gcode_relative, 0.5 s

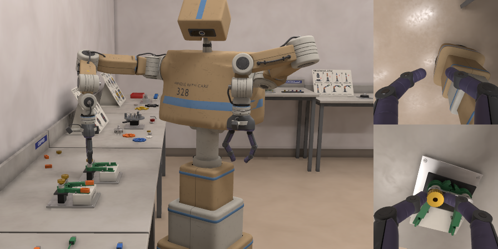R 402 -310 92, 0 1 -100, -64 -77 -1, 20, tips 0 -19 146, 0 17 146. L 350 340 190, -1 0 -100, 27 -96 0, 27, tips 0 22 146, 0 -22 146. Base. Camera 1701 1043 602, -81 -55 -20, -56 83 1

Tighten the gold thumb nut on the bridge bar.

T1 G91 G1 X0.0 Y0.4 Z-0.1 A-0.2 B0.3 C-57.2 S5.0
T2 G91 G1 X0.0 Y0.0 Z0.0 A0.0 B0.0 C0.0 S27.7
